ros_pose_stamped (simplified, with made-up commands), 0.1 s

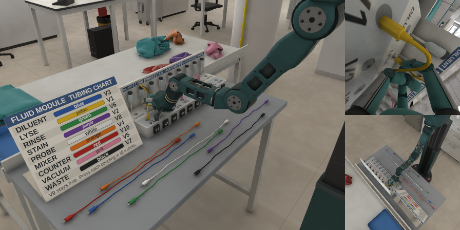R 697 48 970, 91 4 -40, 40 0 91, 14, tips 0 29 107, 7 4 149, -7 4 149. Base. Camera -168 782 1625, 59 -60 -54, -72 -69 0
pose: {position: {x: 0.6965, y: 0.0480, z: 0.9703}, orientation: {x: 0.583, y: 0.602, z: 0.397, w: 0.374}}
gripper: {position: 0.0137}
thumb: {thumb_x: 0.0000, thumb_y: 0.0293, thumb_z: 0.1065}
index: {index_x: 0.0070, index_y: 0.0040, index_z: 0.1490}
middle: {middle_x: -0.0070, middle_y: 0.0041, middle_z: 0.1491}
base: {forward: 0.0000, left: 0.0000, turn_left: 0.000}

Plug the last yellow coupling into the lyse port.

pose: {position: {x: 0.6964, y: 0.0485, z: 0.9672}, orientation: {x: 0.585, y: 0.603, z: 0.395, w: 0.372}}
gripper: {position: 0.0000}
thumb: {thumb_x: 0.0000, thumb_y: 0.0290, thumb_z: 0.1056}
index: {index_x: -0.0020, index_y: -0.0009, index_z: 0.1432}
middle: {middle_x: 0.0021, middle_y: -0.0004, middle_z: 0.1433}
